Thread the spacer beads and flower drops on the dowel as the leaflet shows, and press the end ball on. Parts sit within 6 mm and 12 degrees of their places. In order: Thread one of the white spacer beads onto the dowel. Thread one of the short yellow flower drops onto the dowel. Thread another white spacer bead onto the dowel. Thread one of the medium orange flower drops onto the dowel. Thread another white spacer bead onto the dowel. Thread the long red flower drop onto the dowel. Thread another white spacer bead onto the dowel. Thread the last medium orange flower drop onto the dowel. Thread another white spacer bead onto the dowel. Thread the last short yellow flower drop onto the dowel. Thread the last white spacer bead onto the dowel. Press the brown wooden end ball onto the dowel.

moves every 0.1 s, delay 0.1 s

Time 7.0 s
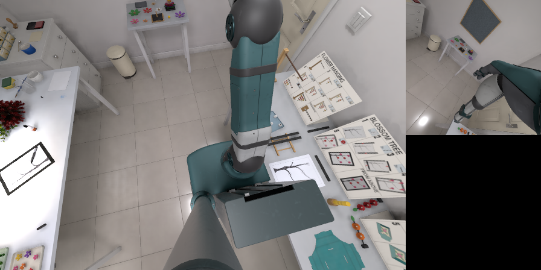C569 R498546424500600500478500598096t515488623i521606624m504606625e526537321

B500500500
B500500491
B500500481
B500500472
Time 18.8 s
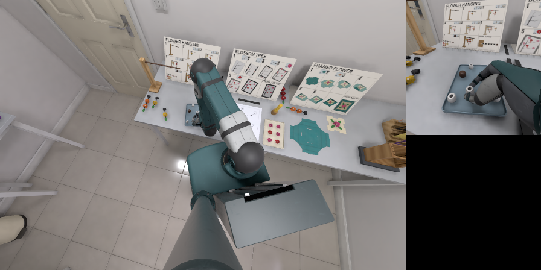C569 R486712367435573521533502594007t515531624i516563625m506544568e504589350

R505465537495524529500
R506467543494527534500
R507467544494526536500
R506465544495525538500
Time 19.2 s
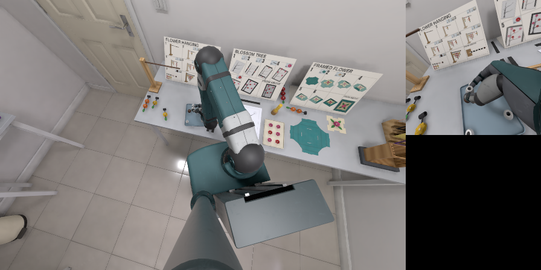C569 R488696383420543542557530577007t515531624i516563625m506544567e510579349

R505465544495523539500
R504465545495522539500
R504464546494520540500
R504464546494519540500
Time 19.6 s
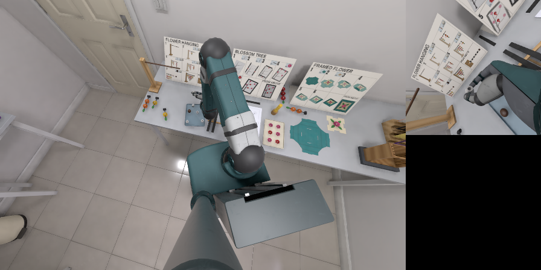C569 R489679403426501567550567554007t515531624i516563625m506544567e513572347

R502465544495516539500
R492472538496511531500
R483480529497505522500
R482490517498501511500
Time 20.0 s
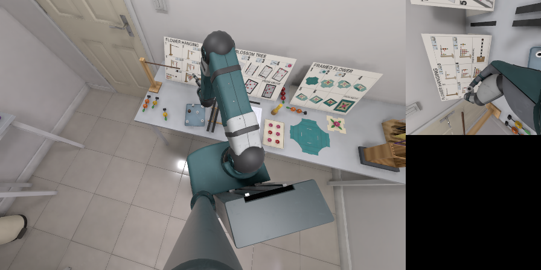C569 R488665421448473581519589542007t515531624i516563625m506544567e513568345

R486496508499499504500
R492499503
hold
hold
